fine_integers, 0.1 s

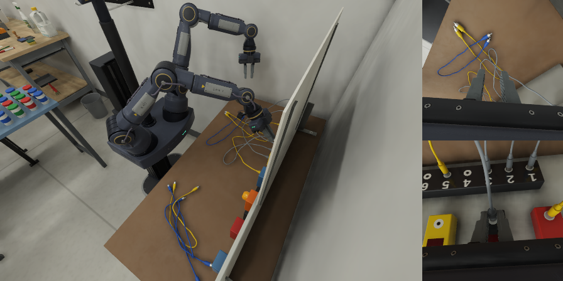R 649 124 1011, 65 0 -76, -1 100 0, 13. L 380 464 1057, 17 -25 -95, 83 55 0, 25. Base. Camera 753 -469 1652, -39 53 -76, 85 53 -6
64932,12411,101146,-69,24402,28,1267,37962,46439,105709,13546,25274,-2065,2463,0,0,0

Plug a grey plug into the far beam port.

65723,12399,101158,-66,24395,36,0,37922,46446,105718,13548,25275,-2064,2463,13,6,-2
